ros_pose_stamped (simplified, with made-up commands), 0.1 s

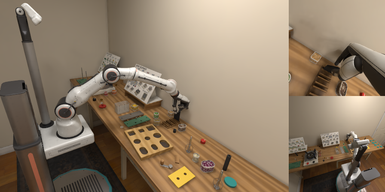R 838 -253 104, 3 0 -100, 100 -3 3, 7, tips 21 46 177, 22 87 178, 9 61 105, -14 57 94, -30 56 85. Base. Camera -73 -1013 748, 54 73 -41, 82 -58 5
pose: {position: {x: 0.8381, y: -0.2532, z: 0.1037}, orientation: {x: 0.718, y: 0.696, z: 0.010, w: 0.012}}
gripper: {position: 0.0065}
thumb: {thumb_x: 0.0213, thumb_y: 0.0463, thumb_z: 0.1766}
index: {index_x: 0.0220, index_y: 0.0868, index_z: 0.1782}
middle: {middle_x: 0.0089, middle_y: 0.0615, middle_z: 0.1053}
ring: {ring_x: -0.0140, ring_y: 0.0573, ring_z: 0.0939}
little: {little_x: -0.0302, little_y: 0.0556, little_z: 0.0848}
base: {forward: 0.0000, left: 0.0000, turn_left: 0.000}

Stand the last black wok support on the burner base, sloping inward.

pose: {position: {x: 0.8382, y: -0.2517, z: 0.0903}, orientation: {x: 0.718, y: 0.696, z: 0.011, w: 0.012}}
gripper: {position: 0.0061}
thumb: {thumb_x: 0.0212, thumb_y: 0.0470, thumb_z: 0.1761}
index: {index_x: 0.0216, index_y: 0.0866, index_z: 0.1774}
middle: {middle_x: 0.0088, middle_y: 0.0620, middle_z: 0.1052}
ring: {ring_x: -0.0141, ring_y: 0.0571, ring_z: 0.0944}
little: {little_x: -0.0294, little_y: 0.0557, little_z: 0.0844}
base: {forward: 0.0000, left: -0.0002, turn_left: 0.000}
